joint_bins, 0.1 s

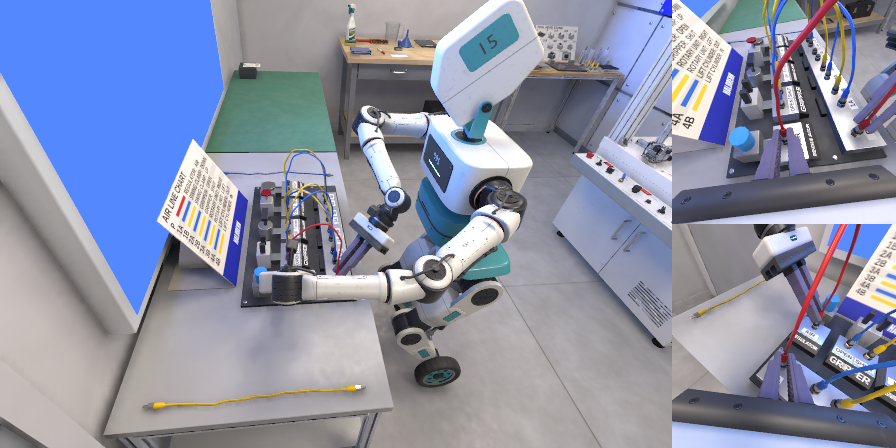R joints 103 -15 -106 92 -127 64 93, 458 228 81, 63 36 -69, 49 -87 0, 11. L joints 80 38 -73 42 -57 89 -87, 603 233 83, 0 -72 -70, -100 1 -1, 11. Torso joints 270. Base. Camera 587 862 816, -13 -75 -65, -99 12 6

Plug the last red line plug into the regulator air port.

127 128 127 127 127 127 128 0 127 127 128 125 128 128 126 15 128 128 128 128
